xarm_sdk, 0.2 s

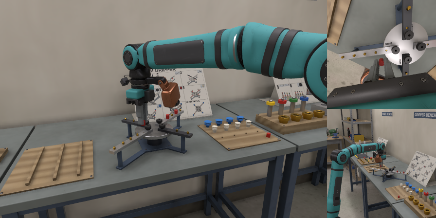R 702 283 132, 0 -1 -100, 65 -76 0, 15. Camera -25 487 412, 89 -35 -30, -37 -93 -2
arm.set_servo_cartesian([701.8, 283.1, 132.0, 179.8, 0.5, 40.3])
arm.set_gripper_position(114)

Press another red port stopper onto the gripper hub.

arm.set_servo_cartesian([704.7, 307.6, 127.1, 180.0, 0.2, 42.3])
arm.set_gripper_position(0)
